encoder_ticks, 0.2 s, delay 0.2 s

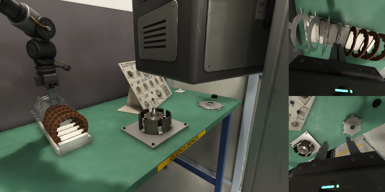R joints 117 41 -117 125 -72 12 -9, 442 -281 242, 0 0 -100, 0 -100 0, 58. L joints 104 44 -126 93 -63 8 -114, 537 386 134, 0 0 -100, -95 -30 0, 2. Torso joints 832. Base. Camera -177 302 328, 87 -40 -29, -43 -90 -4
3380,2515,714,3468,1234,2179,1945,58,3226,2546,617,3110,1329,2143,748,2,832,0,0,2048

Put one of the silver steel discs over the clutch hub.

3381,2516,714,3469,1234,2179,1945,58,3283,2557,636,3139,1279,2177,769,0,832,0,0,2048
